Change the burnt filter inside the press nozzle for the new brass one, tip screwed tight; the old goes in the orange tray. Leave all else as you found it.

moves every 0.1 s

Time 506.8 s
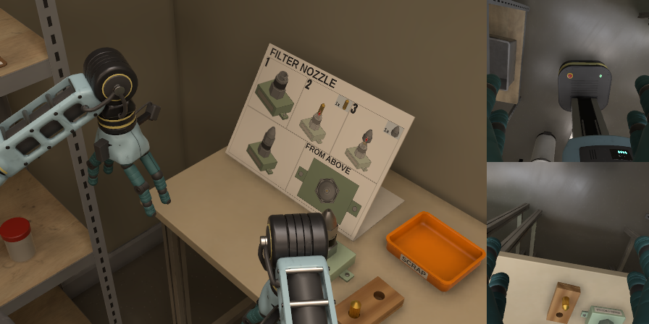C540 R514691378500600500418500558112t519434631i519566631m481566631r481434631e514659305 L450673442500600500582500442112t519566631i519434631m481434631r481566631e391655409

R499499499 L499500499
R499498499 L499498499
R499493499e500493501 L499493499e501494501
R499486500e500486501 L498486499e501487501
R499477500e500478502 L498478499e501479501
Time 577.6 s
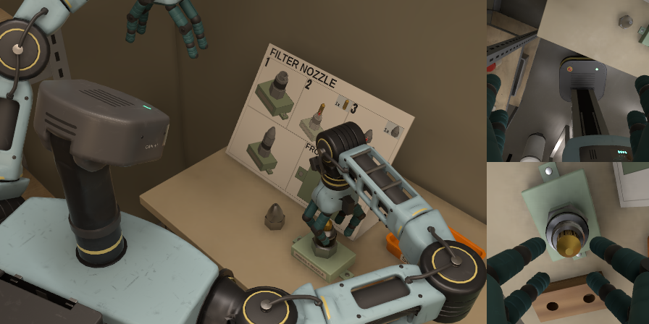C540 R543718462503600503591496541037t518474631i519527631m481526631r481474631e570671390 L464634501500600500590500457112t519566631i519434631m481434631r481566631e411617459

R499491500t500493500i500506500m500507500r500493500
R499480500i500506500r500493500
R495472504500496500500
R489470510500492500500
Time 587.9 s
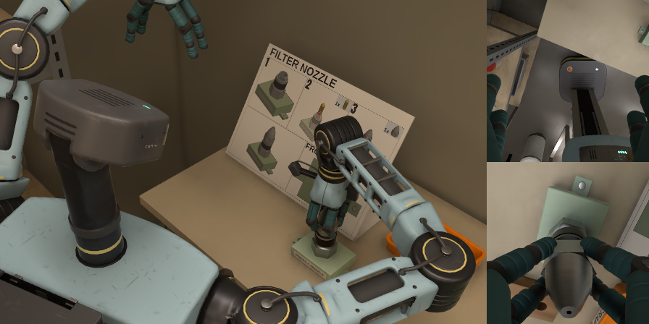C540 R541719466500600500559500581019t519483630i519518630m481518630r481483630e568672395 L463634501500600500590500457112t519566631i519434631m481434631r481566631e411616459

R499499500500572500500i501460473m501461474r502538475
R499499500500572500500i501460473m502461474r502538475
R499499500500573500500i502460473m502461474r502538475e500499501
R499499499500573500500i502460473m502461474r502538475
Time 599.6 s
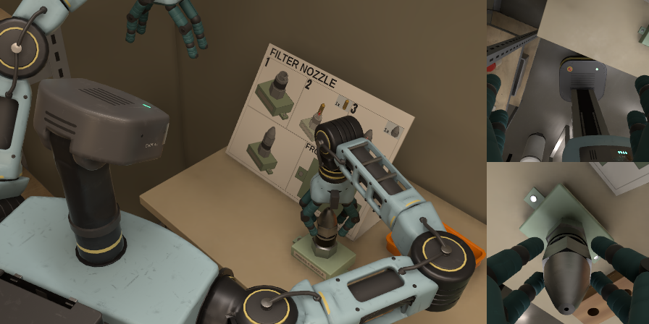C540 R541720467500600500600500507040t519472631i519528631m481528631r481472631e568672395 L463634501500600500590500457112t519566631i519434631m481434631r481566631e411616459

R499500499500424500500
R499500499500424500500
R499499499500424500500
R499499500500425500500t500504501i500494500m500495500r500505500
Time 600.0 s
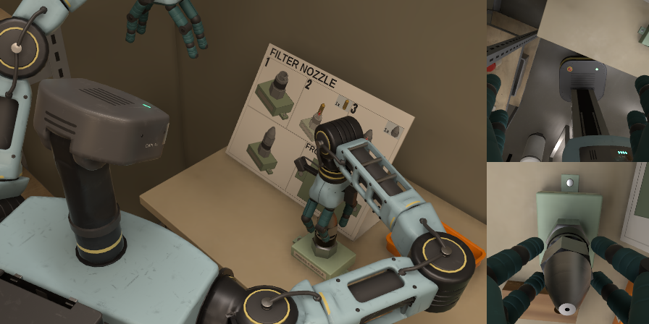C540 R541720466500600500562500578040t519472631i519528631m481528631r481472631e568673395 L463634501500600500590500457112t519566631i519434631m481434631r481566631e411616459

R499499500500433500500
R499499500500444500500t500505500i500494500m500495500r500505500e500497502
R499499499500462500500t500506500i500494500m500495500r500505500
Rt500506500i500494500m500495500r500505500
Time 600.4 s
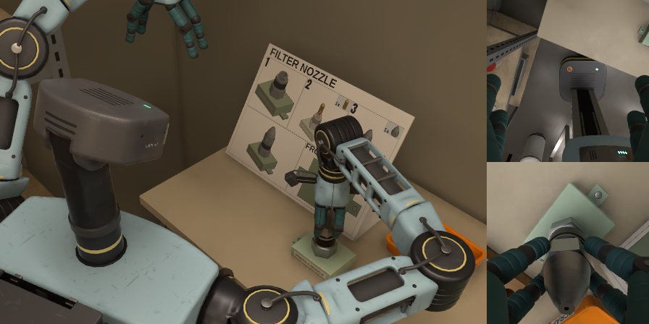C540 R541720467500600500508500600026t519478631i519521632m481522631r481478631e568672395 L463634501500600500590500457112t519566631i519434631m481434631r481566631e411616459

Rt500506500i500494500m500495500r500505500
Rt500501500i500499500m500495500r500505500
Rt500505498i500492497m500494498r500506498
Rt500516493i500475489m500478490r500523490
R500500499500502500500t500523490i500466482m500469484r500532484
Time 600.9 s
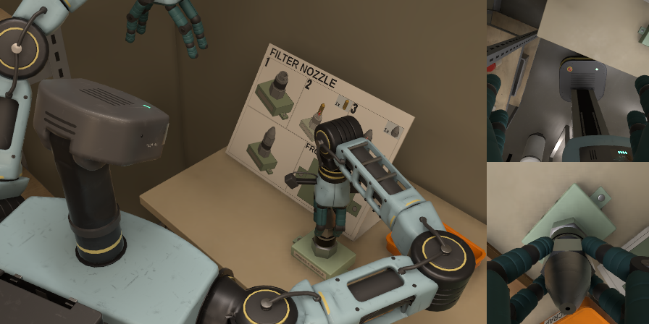C540 R541720467500600500504500600022t519481631i519519631m481519631r481481631e568672395 L463634501500600500590500457112t519566631i519434631m481434631r481566631e411616459

R500499499500517500500r500531484
R500499499500537500500
R500499500500555499500
R500499500500567499500t499521490i500466482m500469484r500531483
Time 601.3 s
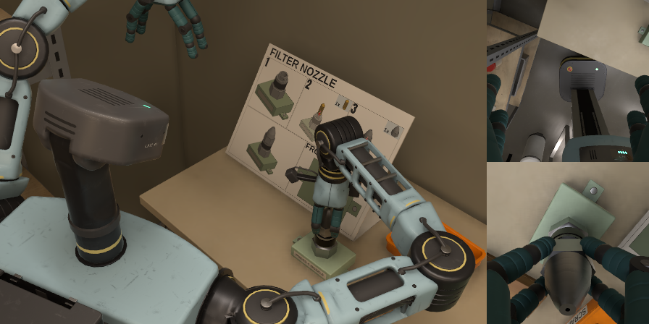C540 R541720466500600500534501594020t519482631i519518631m481518630r481482631e568672395 L463634501500600500590500457112t519566631i519434631m481434631r481566631e411616459

R500499500500572500500t499524488i500463478m500466480r500535479
R500499499501575500500t499527486i500460474m500463477r500538476
R500499499500576500500t500528485i500459472m500461475r500540474
R500499499500577500500e500498501
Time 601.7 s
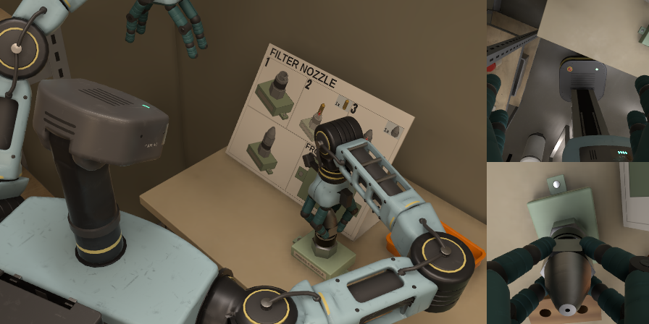C540 R541720466500600500591500541019t519483630i519518631m481518630r481483631e568673395 L463634501500600500590500457112t519566631i519434631m481434631r481566631e411616459

R500499500500577500500i500459473
R500499500500576500500
R500499500500576500500
R500499500500576500500
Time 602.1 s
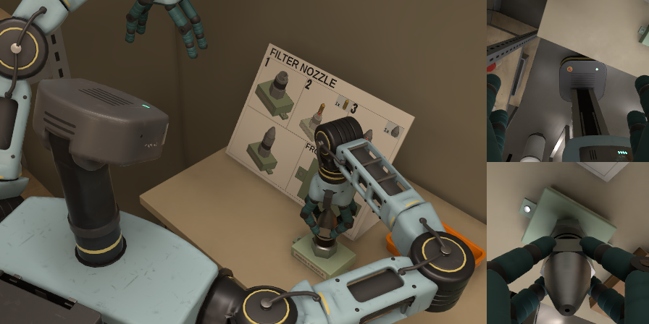C540 R541720466499600500591500459019t520483630i519518631m481517630r481482631e568672395 L463634501500600500590500457112t519566631i519434631m481434631r481566631e411616459

R500499500500576499500
R500499500500576499500e501498501
R500499500500576500500
R500499499500577500500
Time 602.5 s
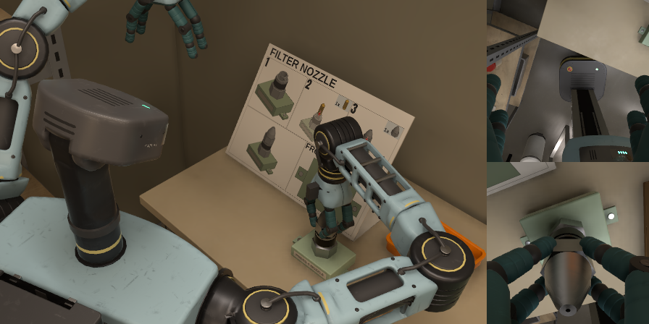C540 R541720467500600500531500405019t520483630i519518631m481517630r481483631e568672395 L463634501500600500590500457112t519566631i519434631m481434631r481566631e411616459

R500499499500577500500
R500499499500576500500t499527486
R500499499500576500500
R500499499500576500500
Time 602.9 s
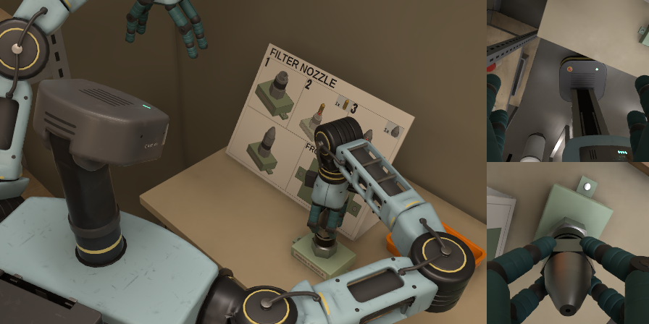C540 R541720467500600500450500413019t519483630i519518631m481517630r481483631e569673395 L463634501500600500590500457112t519566631i519434631m481434631r481566631e411616459

R500499499500576500500e500498502
R500499499500576500500
R500499499500576500500
R500499499500576500500
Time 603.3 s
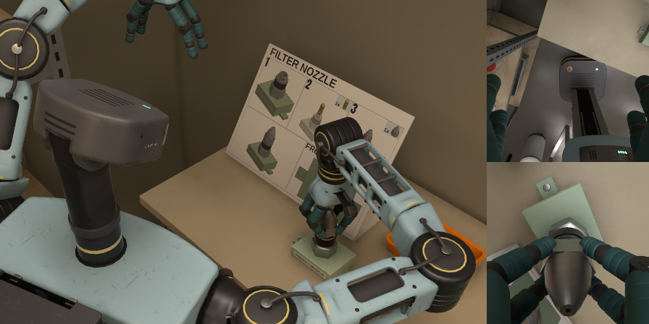C540 R541720467500600500402500479019t519483630i519518631m481518630r481483631e569672395 L463634501500600500590500457112t519566631i519434631m481434631r481566631e411616459

R500499499500571500500
R500499499500563500500t499522490i501465480m501467482r501533481
R500499499500545500500t500509497i500485495m500486495r500514495
Rt500499500i500501500m500501500r500499500
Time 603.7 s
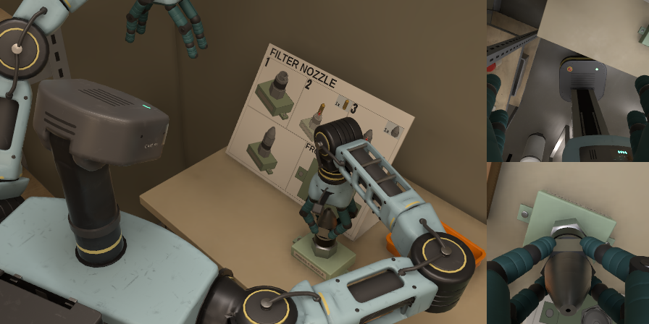C540 R541720467500600500412500548019t519483630i519518631m481518631r481482631e569673395 L463634501500600500590500457112t519566631i519434631m481434631r481566631e411616459

R500499499500511500500t500497500i500503500m500503500r500497500
Rt500495500i500504500m500504500r500495500
Rt499491500i500509499m500508500r500490500
R499499499t499492500i500509499m500509500
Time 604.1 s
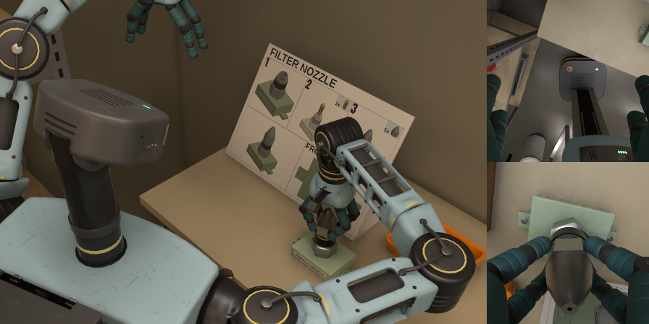C540 R541720467500600500417500556030t519477631i519523631m481523631r481477631e569673395 L463634501500600500590500457112t519566631i519434631m481434631r481566631e411616459

Ri500506500m500506500r500494500
Ri500502500m500502500r500498500
hold
R499499500500497500500t500500501i500499500
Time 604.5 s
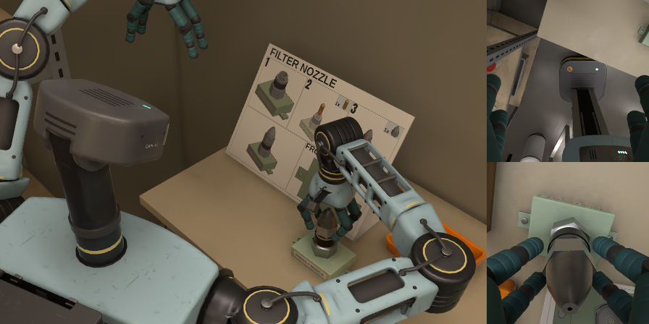C540 R541720466500600500417500556041t519472630i519529631m481529631r481472631e569673395 L463634501500600500590500457112t519566631i519434631m481434631r481566631e411616459

R499499500500479500500
R499500500500457500500e500497503
R499500499500438500500
R499500499500429500500
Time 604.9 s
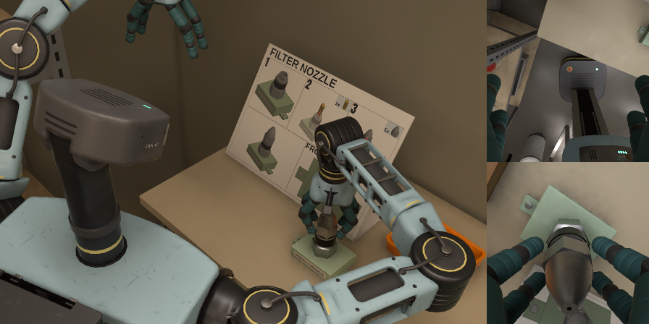C540 R541720467500600500401500514041t519472631i519528631m481528631r481472631e568672395 L463634501500600500590500457112t519566631i519434631m481434631r481566631e411616459

R499499499500426500500
R499499499500425499500
R499499499500424499500
R499500499500424500500
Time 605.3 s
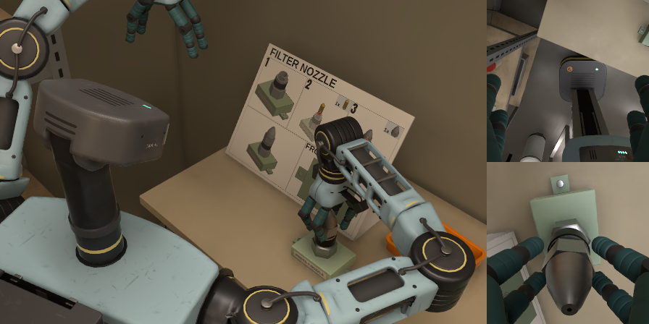C540 R541720467500600500423500436040t519472631i519528631m481528631r481472631e568672395 L463634501500600500590500457112t519566631i519434631m481434631r481566631e411616459

R499500499500424500500
R499500499500424500500
R499499499501424500500e501497501
R499499499501424500500
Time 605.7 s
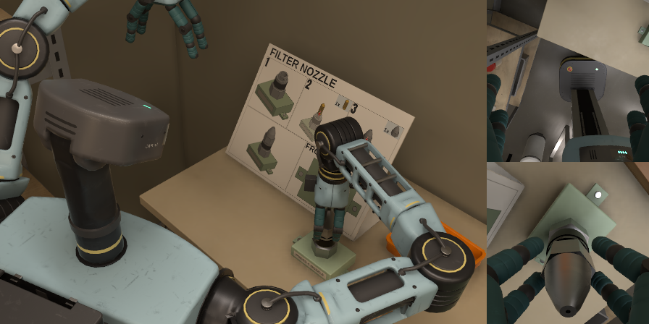C540 R541720467500600500496500400040t519472631i519528631m481528631r481472631e568673395 L463634501500600500590500457112t519566631i519434631m481434631r481566631e411616459

R499499499501424500500
R499500499500424500500
R499499500500424500500
R499499500500424500500
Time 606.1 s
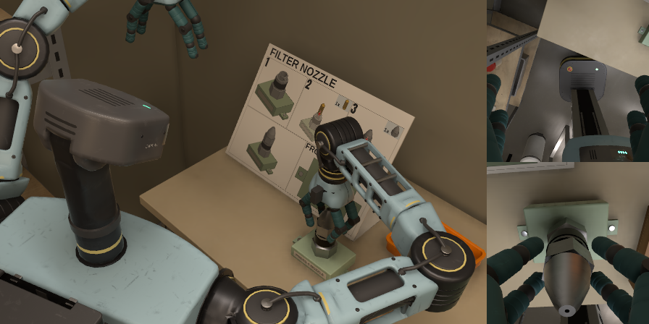C540 R541720467500600500571500430040t519472631i519528631m481528631r481472631e568672395 L463634501500600500590500457112t519566631i519434631m481434631r481566631e411616459

R499499499500424500500
R499500499501424500500
R499500499501424500500
R500500499501425500500e500499501
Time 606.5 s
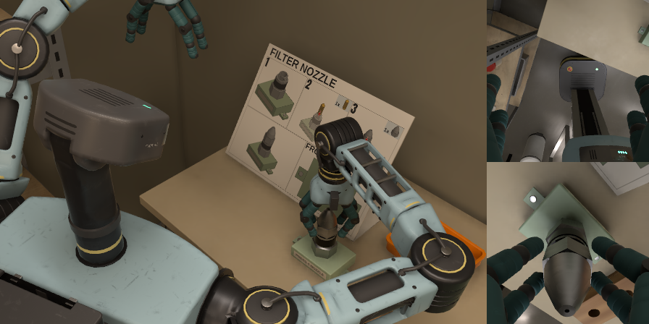C540 R541720467500600500600500506040t519472631i519528631m481528631r481472631e568673395 L463634501500600500590500457112t519566631i519434631m481434631r481566631e411616459

R500499499500425500500
R499499499500424500500
R499499499500424500500
R499500500500425500500t500506500i500495500m500495500r500505500
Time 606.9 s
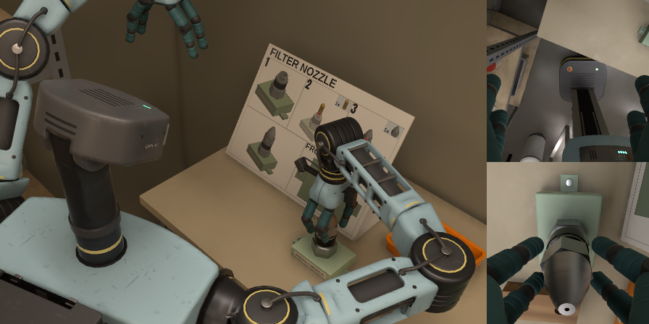C540 R541720466500600500571500571040t519472631i519528631m481528631r481472631e568673395 L463634501500600500590500457112t519566631i519434631m481434631r481566631e411616459

R499500500500433500500
R499499499500444500500t500506500i500495500m500495500r500505500
R499499499500462500500t500501500i500495500m500495500r500505500
Ri500495500m500495500r500505500
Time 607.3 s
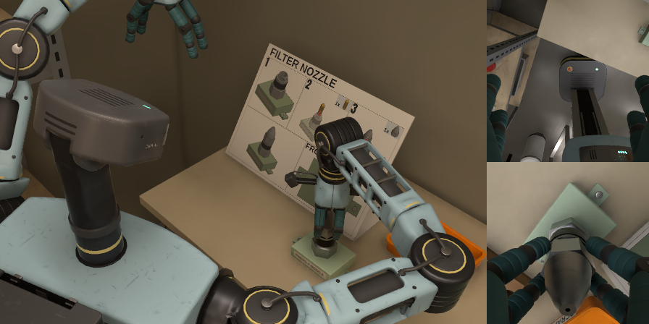C540 R541720466500600500509500600029t519477631i519522631m481522631r481478631e568673395 L463634501500600500590500457112t519566631i519434631m481434631r481566631e411616459

Ri500495500m500495500r500505500
Ri500495500m500495500r500505500
Ri500500499m500498500r500502500
Rt500508498i500490497m500490497r500510497
Rt500518493i500475489m500476489r500525489
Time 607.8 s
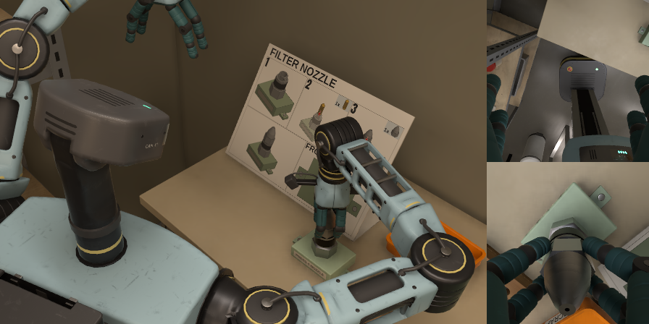C540 R541720467500600500505500600024t519479631i519520631m481519631r481481631e568673395 L463634501500600500590500457112t519566631i519434631m481434631r481566631e411616459

Rt500526488i500463479m500463478r500537478
R499499499500501500500t500521490i500467482m500467481r500533481
R499499499500515500500t500518493i500470485m500471485r500529485e500496501
R498498499500535500500
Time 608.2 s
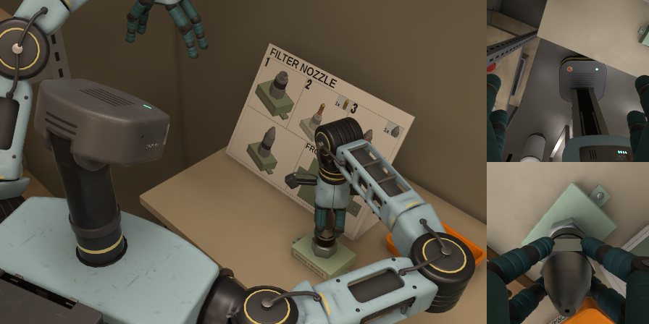C540 R541721467500600500513500599020t519482630i519518630m481517630r481482631e568673395 L464634501500600500590500457112t519566631i519434631m481434631r481566631e411616459

R498498499500554500500
R498499499500566500500t499519492i500469483m500469483r500531483
R498499499500572500500t499521490i500465480m500466480r500534480
R498499499500574499500t499524488i500462476m500463476r500538476
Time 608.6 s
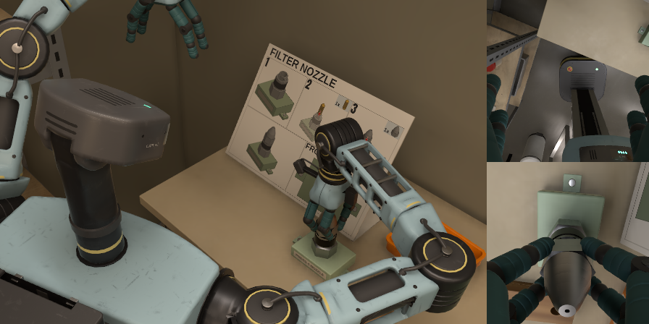C540 R541721466500600500574500567020t519482630i519518630m481517630r481483631e568672395 L464634501500600500590500457112t519566631i519434631m481434631r481566631e411616459

R498498499500575500500t500525488i500461475m500461475r500539475
R498498499500576500500
R499498499500576500500e500498501
R499498500500576500500
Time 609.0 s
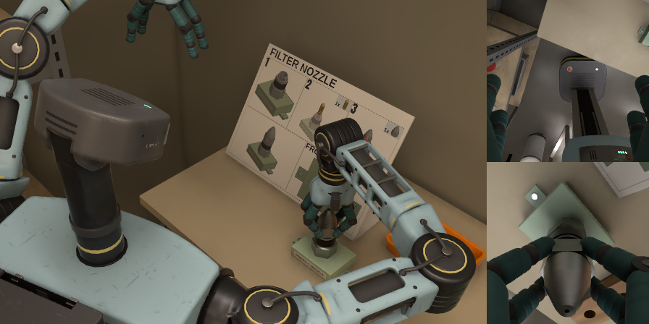C540 R541721466500600500600500491020t519482630i519518630m481517630r481483631e569673395 L464634501500600500590500457112t519566631i519434631m481434631r481566631e411616459

R499498500500576500500
R499498500500576500500
R499498500500576500500
R499498500500576500500
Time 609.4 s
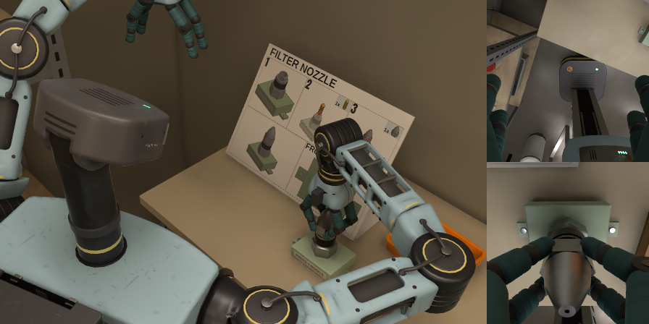C540 R541721466500600500560500420020t519482630i519518630m481517630r481483631e568673395 L463634501500600500590500457112t519566631i519434631m481434631r481566631e411616459

R499498500500576500500
R500498499500576500500e500497502
R500498499500576500500
R500498499500576500500
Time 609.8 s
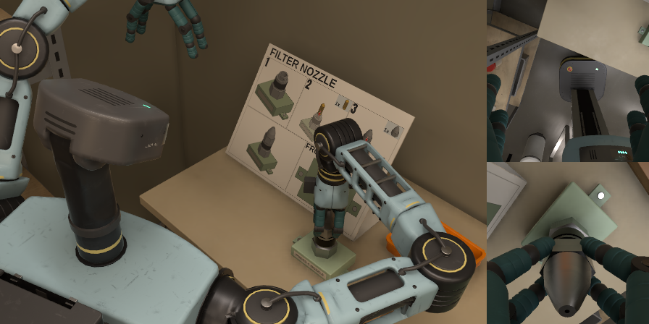C540 R541721466500600500481500402020t519482630i519518630m481517630r481483631e569673395 L463634501500600500590500457112t519566631i519434631m481434631r481566631e411616459

R500498499500576500500
R500498499500576500500
R500498499500576500500
R500498499500576500500
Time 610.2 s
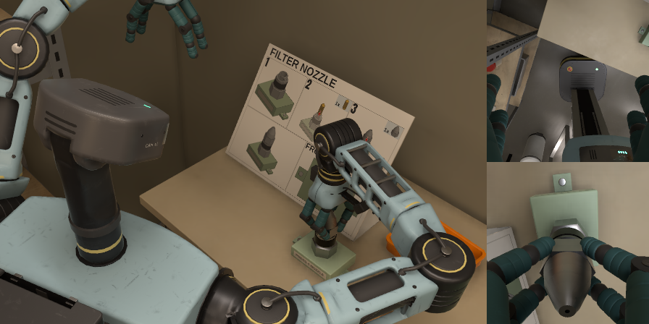C540 R541721467500600500414500448020t519482630i519518630m481517630r481483631e569673395 L463634502500600500590500457112t519566631i519434631m481434631r481566631e411616459

R500498498500576500500e500498502
R500498498500576500500
R499498498500572500500
R499498498500565500500t499521491i501465480m501466480r501535480
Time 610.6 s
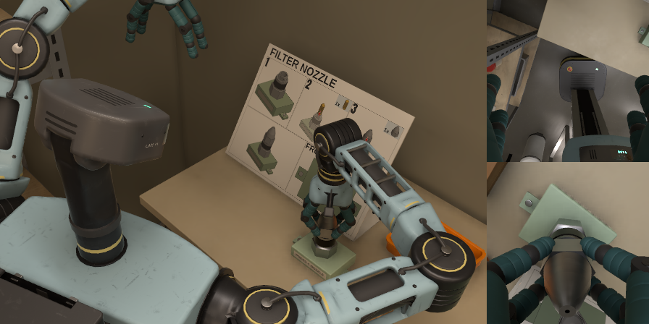C540 R541721467500600500404500527020t519482630i519518630m481517630r481483631e569672395 L463634502500600500590500457112t519566631i519434631m481434631r481566631e411616459

R499498498500547500500t500509497i500484494m500484494r500516494
R499498498500527500500t500499500i500501500m500501500r500499500
Rt500497500i500503500m500503500r500497500
Rt500496500i500504500m500504500r500496500
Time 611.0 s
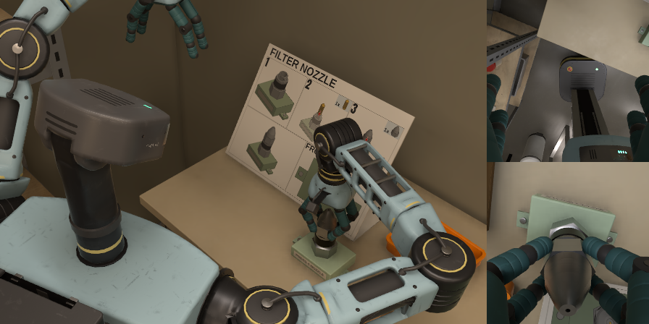C540 R541721467500600500417500556025t519479630i519521631m481520631r481480631e569673395 L464634501500600500590500457112t519566631i519434631m481434631r481566631e411616459

Rt500492501i500508500m500509500r500491500
Ri500508500m500509500r500490500
Rt499496501i500505500r500494500
Rt499499500m500503500
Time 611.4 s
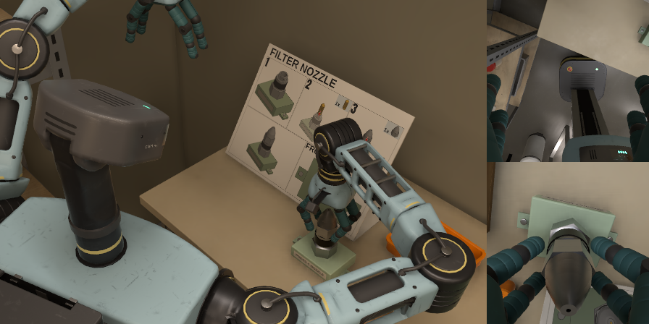C540 R541721466500600500417500556039t519472631i519528631m481529631r481472631e569673395 L463634501500600500590500457112t519566631i519434631m481434631r481566631e411616459

hold
R499499499500499500500m500499500
R499499499500482500500t500499500
R499499499500459500500
R499500499500439500500
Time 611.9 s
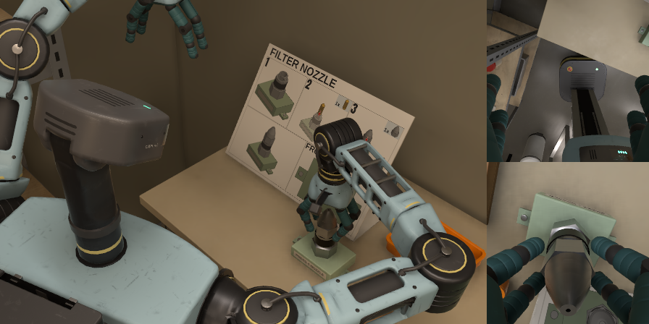C540 R541721466500600500412500548039t518472631i519528631m481528631r481472631e569673395 L463634501500600500590500457112t519566631i519434631m481434631r481566631e411616459

R499500499500429500500
R499499499500426500500e500498501
R499499500500425500500
R499499500500424499500
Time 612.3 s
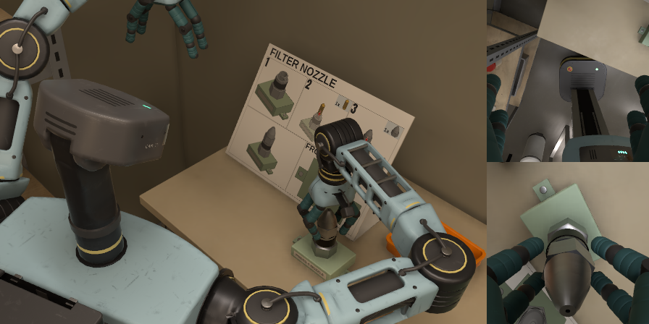C540 R541721466500600500406500465040t518472631i519528631m481528631r481472631e569673395 L464634501500600500590500457112t519566631i519434631m481434631r481566631e411616459

R499500499500424499500
R499499499500424500500
R499499499500424500500
R499499499500424500500
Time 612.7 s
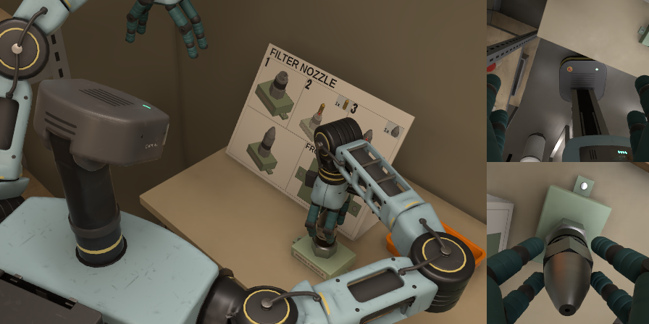C540 R541721466500600500463499407040t518472631i519528631m481528631r481472631e568673395 L463634501500600500590500457112t519566631i519434631m481434631r481566631e411616459

R499499499501424500500e500498501
R499499499501424500500
R499499499501425500500
R499500499500425500500
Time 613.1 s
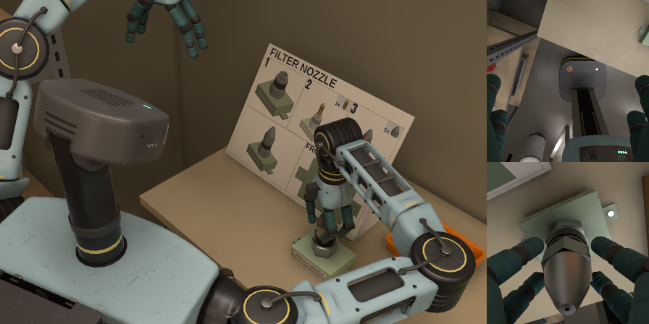C540 R541721466500600500544500410040t518472631i519528631m481528631r481472631e569672395 L463634501500600500590500457112t519566631i519434631m481434631r481566631e411616459

R499500499500424500500
R499500499500424500500
R499499499500424500500
R499499500500424500500
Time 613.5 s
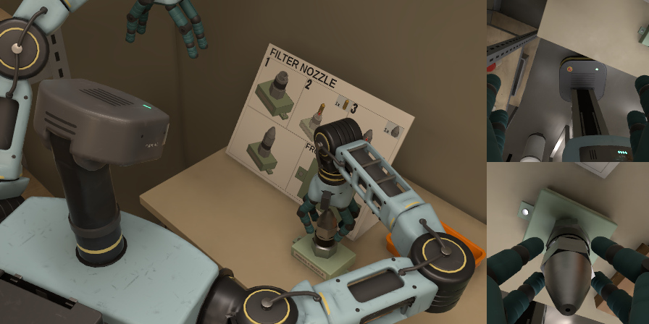C540 R541721466500600500596500472040t518472631i519528631m481528631r481472631e568673395 L463634501500600500590500457112t519566631i519434631m481434631r481566631e411616459

R499499500500424500500e500497501
R500499500501424500500
R500499499501424500500
R499499499500424500500
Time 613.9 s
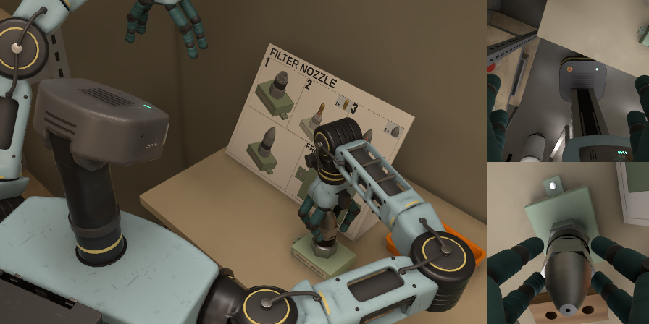C540 R541721467500600500585500553040t518472631i519528631m481528631r481472631e569672395 L463634501500600500590500457112t519566631i519434631m481434631r481566631e411616459

R499499499500425500500t500503500i500497500m500496500r500504500
R499500499500432500500t500505500i500495500m500495500r500505500
R499500499500443500500m500495500r500505500
R499500499500460500500t500505500i500496500m500495500r500505500
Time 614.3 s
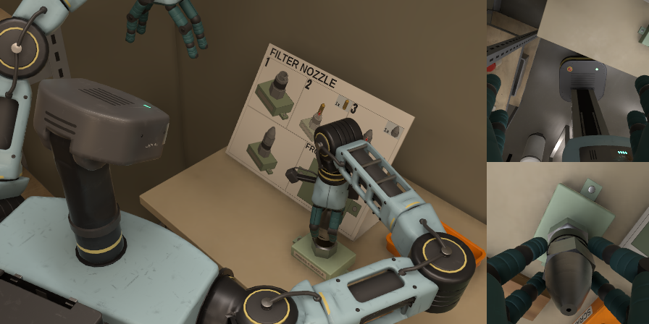C540 R541721466500600500532500595034t518475631i519525631m481525631r481475631e569673395 L463634501500600500590500457112t519566631i519434631m481434631r481566631e411616459

Rt500504500i500496500m500495500r500505500
Rt500504500i500496500m500495500r500505500
Rt500504500i500496500m500498500r500505500
Rt500504500i500496500m500501500r500505500
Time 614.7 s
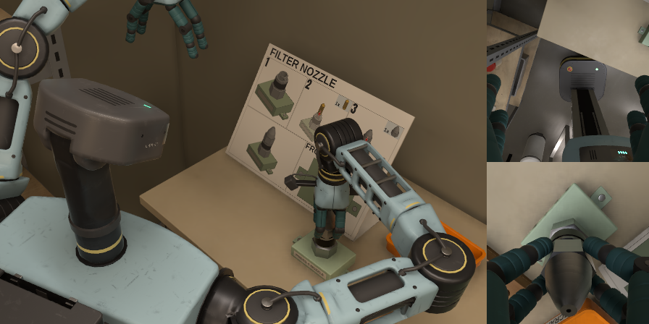C540 R541721466500600500506500600025t518480631i519521631m481521631r481480631e569673395 L464634501500600500590500457112t519566631i519434631m481434631r481566631e411616459

Rt500503499i500495498m500494498r500506498
R499499499500501500500t500513494i500478491m500476490r500522490
R499499500500516500500t500523489i500464480m500462479r500535480
R499499500500535500500t500526486i500459475m500458474r500539475
R499498499500551500500i500461476
